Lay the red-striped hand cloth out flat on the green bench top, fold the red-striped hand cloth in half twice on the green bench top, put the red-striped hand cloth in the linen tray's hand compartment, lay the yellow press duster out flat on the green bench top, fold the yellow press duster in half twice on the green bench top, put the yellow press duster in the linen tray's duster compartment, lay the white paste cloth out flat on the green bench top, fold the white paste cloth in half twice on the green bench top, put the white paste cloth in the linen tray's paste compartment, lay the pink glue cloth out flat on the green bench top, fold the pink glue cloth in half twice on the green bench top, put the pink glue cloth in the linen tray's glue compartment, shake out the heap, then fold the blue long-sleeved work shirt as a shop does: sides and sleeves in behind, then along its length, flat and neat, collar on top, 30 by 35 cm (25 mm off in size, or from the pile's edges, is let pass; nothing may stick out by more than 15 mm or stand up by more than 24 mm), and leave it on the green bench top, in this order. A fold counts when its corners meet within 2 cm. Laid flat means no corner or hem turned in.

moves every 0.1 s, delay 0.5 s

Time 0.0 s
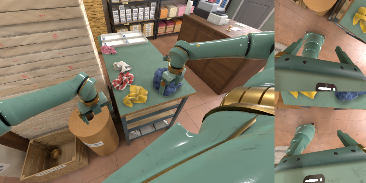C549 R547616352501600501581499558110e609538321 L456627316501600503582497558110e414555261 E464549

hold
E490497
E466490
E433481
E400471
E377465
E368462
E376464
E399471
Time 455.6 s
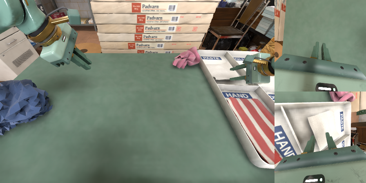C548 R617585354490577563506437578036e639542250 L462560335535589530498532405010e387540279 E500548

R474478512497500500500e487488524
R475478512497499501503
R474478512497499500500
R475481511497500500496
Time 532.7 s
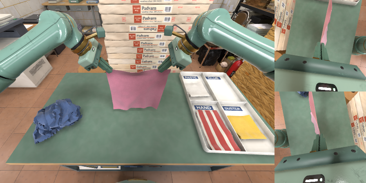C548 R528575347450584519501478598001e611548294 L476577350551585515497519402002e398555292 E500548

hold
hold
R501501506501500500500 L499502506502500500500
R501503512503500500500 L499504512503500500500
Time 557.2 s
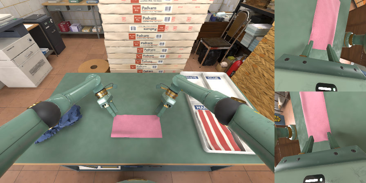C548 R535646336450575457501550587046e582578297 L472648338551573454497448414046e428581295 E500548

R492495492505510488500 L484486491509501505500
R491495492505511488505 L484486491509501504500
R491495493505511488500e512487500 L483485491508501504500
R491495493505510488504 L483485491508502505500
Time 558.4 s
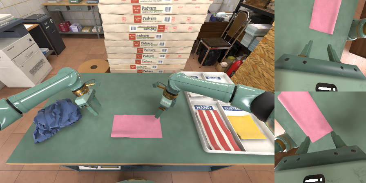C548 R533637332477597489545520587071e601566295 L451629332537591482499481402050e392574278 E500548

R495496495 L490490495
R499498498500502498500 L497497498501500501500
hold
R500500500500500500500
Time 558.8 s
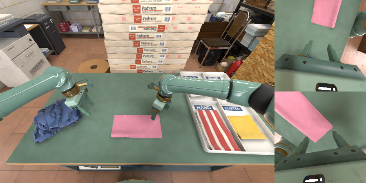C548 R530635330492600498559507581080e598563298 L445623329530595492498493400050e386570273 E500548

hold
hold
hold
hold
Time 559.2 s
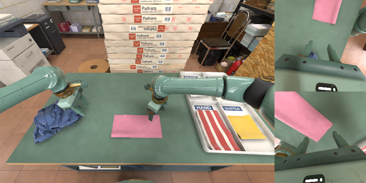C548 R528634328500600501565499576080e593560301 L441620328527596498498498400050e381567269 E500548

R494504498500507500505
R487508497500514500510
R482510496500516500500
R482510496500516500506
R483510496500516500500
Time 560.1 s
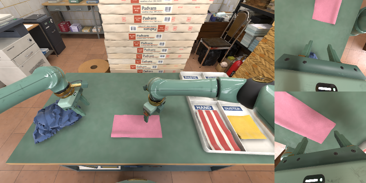C548 R523637328501600501576499565090e589561302 L441620328527596498498498400050e382567269 E500548

R483511496500516500500
R484514496500517500500
R485517497500517501500
R485519497500517501500
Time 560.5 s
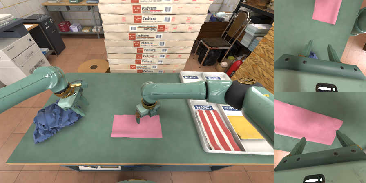C548 R516642326501600500590499544101e582564303 L441620328527596498498498400050e382567269 E500548

R486519498501516500500
R492515499501510500500
R498510500
R500508499
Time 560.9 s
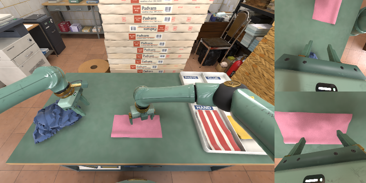C548 R509647325502600500598498521106e574567303 L441620328527596498498498400050e382567269 E500548

R500508499
R499508499
R500508499
R500505499
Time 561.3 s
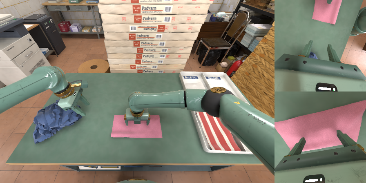C548 R504655324502600500600498499106e568572302 L441620328527596498498498400050e382567269 E500548

hold
L500499500
hold
R501502499500499500500
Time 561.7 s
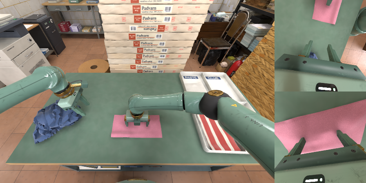C548 R504658324501600500600499499106e566575301 L441620328527596498498498400050e382567269 E500548

R505502499500495500500
R510502499500490500500
R513502499500487500500
R513502499500486500500
R512502499500485500500
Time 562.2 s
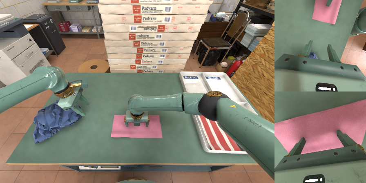C548 R504659324501600501600499500106e566575301 L441620328527596498498498400050e382567269 E500548

R512502499500486500500
R513502499499486500500
R514502499499486500500
R513502499500486500500
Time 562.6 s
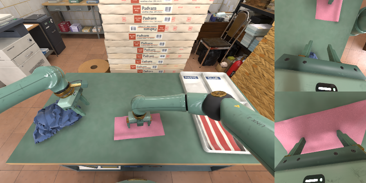C548 R507659324501600501599499514106e569575301 L441620328527596498498498400050e382567269 E500548

R513502498500486500500
R513502498500486500500
R513502498500486500500e510496501
R513502498500486500500
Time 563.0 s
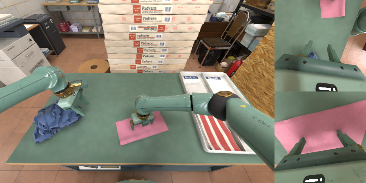C548 R512659324501600501593499536106e575574300 L441620328527596498498498400050e382567269 E500548

R513502498500486500500
R513502498499486499500
R514501497499486499500
R514501497500486500500
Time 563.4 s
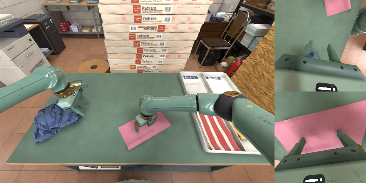C548 R516659323500600501586499552106e578574300 L441620328527596498498498400050e382567269 E500548

R514501497500486500500
R513501496500486500500
R513501496500487500500
R513501496500487500500
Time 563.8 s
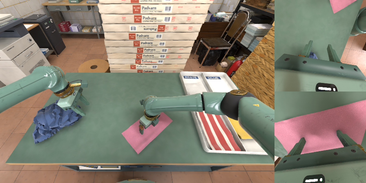C548 R522659322501600501572499570106e584572299 L441620328527596498498498400050e382567269 E500548

R513501497500486499500
R512501497500486499500
R513501497500486500500
R513502496500486500500
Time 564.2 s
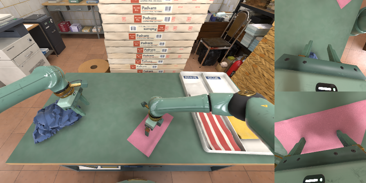C548 R526659321500600501558499581106e588572298 L441620328527596498498498400050e382567269 E500548

R513502496500486500500
R513502496500486499500
R513502496500486499500
R513502495500486500500
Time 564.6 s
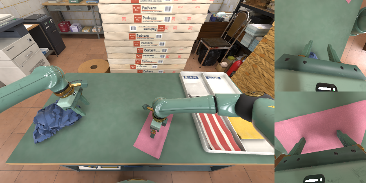C548 R531659319500600501541499591106e592571297 L441620328527596498498498400050e382567269 E500548

R514502495500486500500
R514502495500486499500
R514502495500487499500
R514502494500492500500
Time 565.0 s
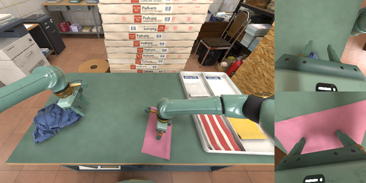C548 R536659318500600501522499598106e596570296 L441620328527596498498498400050e382567269 E500548

R516502493
R517502492
R517502492
R515502492
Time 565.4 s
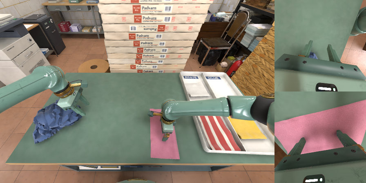C548 R541659316499600501502499600106e601569294 L441620328527596498498498400050e382567269 E500548

R514502493
R513501493
R511501493
R510502492
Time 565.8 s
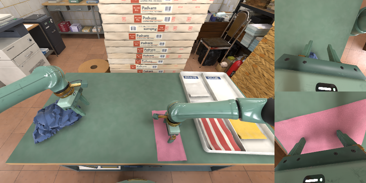C548 R548659313499600501498499600106e608568290 L441620328527596498498498400050e382567269 E500548

R509501492500501499500
R509502492
R508502492
R507502491500500500500
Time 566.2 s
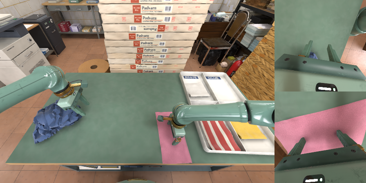C548 R553659310499600501498499600106e612567287 L441620328527596498498498400050e382567269 E500548

R505502490
R504502490
R503502491
R503501494
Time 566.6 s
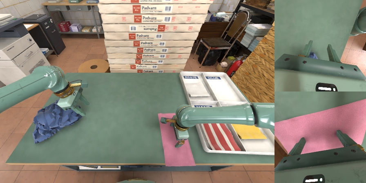C548 R556659308500600501499499600106e614567285 L441620328527596498498498400050e382567269 E500548

hold
R501502498
hold
hold
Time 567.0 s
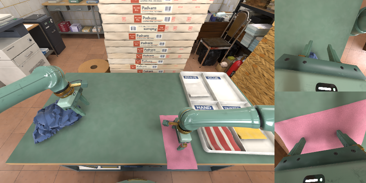C548 R558659304499600501499499600106e617567283 L441620328527596498498498400050e382567269 E500548

R500495498501501500497
R500488497502501501493
R500484498503501502497
R501485497503501501494
R500489488507500501500
R500493479512500502492
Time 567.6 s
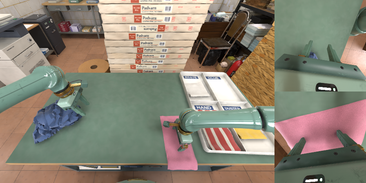C548 R558659303500600501499499600106e617567282 L441620328527596498498498400050e382567269 E500548

R500493474515500503500
R500492474516499503493
R500492474516499502500
R500492474515500502492
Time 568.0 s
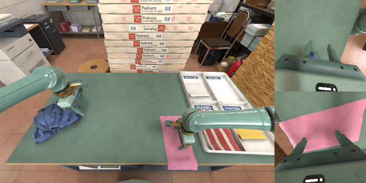C548 R558653303498600505500495600093e620564281 L441620328527596498498498400050e381567269 E500548

R500492474515500502500e508509478
R500494475515499502495
R499501477515499502500
R499509480514499502496
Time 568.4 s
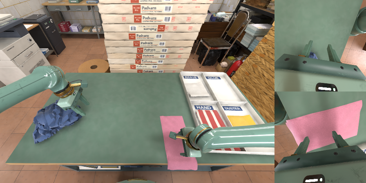C548 R558650292494596528500472596078e628567268 L441620328527596498498498400050e381567269 E500548

R499513481514498502500
R498514482514498502495
R498514481514498502500
R498512482512498502500
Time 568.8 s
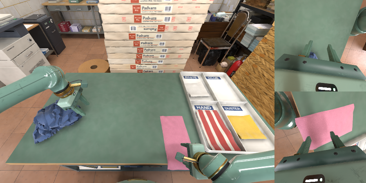C548 R559647282492589545501455589065e630571261 L441620328527596498498498400050e382567269 E500548

R499507489508499501500
hold
hold
R500500500
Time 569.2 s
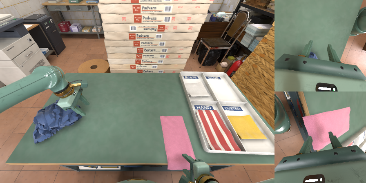C548 R558652273488577562501437578056e629579253 L441620328527596498498498400050e381567269 E500548

R500501500500500500505
R500505501
R501510503
R502512503e496502506
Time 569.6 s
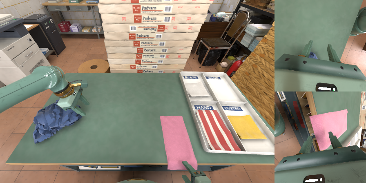C548 R557656269486569571501428570056e627584250 L441620328527596498498498400050e381567269 E500548

R502511504
R502508505
R501506507499500500503
R500504509
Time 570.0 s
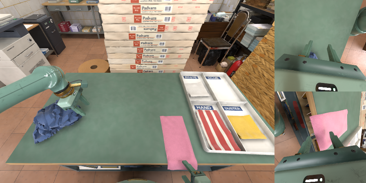C548 R557657269486569571501428570061e627584250 L441620328527596498498498400050e381567269 E500548

R500503511500500500495
R500501512
R500499511500500500492
R500495505
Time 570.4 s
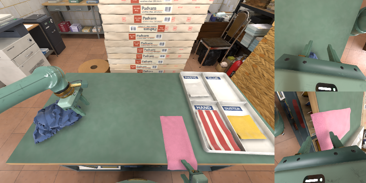C548 R558662271486569571501428570061e625585252 L441620328527596498498498400050e382567269 E500548

R500492498500500500491
R500491494
R500492494500500500491
R500494496
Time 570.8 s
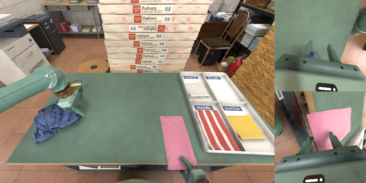C548 R558663275486569571501429570057e625585254 L441620328527596498498498400050e382567269 E500548

R500496499500500500492
R500497500
R500497500
hold
